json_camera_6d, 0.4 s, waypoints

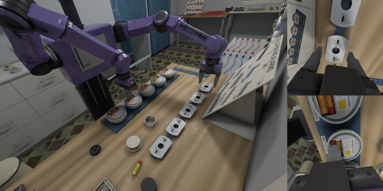R -77 5 697, 13 77 62, 74 34 -57, 0. L 363 -73 727, 13 77 62, -75 -33 57, 70. Base. Camera 485, -13 -77 -62
{"right": {"position": [-0.077, 0.005, 0.697], "rotation": [0.655, -0.537, 0.532, 0.745, 0.339, -0.575], "gripper": 0.000}, "left": {"position": [0.363, -0.073, 0.727], "rotation": [-0.648, 0.539, -0.539, -0.751, -0.333, 0.570], "gripper": 0.070}, "base": [0.000, 0.000, 0.000]}

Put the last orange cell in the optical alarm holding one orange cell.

{"right": {"position": [-0.070, 0.000, 0.683], "rotation": [0.648, -0.539, 0.538, 0.751, 0.336, -0.569], "gripper": 0.015}, "left": {"position": [0.363, -0.072, 0.727], "rotation": [-0.648, 0.539, -0.539, -0.751, -0.334, 0.569], "gripper": 0.070}, "base": [0.000, 0.000, 0.000]}
